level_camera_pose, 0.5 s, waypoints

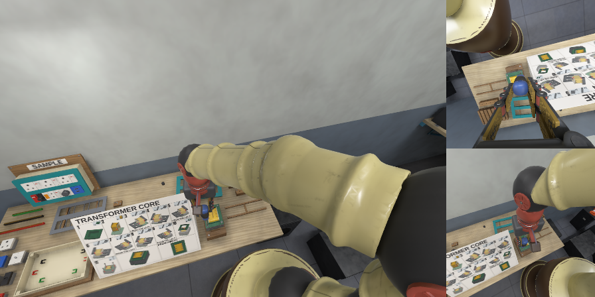R -67 642 279, 1 100 -1, -100 1 -7, 31. Base. Camera 1687, 0 75 66, 100 0 0
R483660320501600499400501493031 B500500500

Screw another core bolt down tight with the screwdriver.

R483661320500600500446500584025
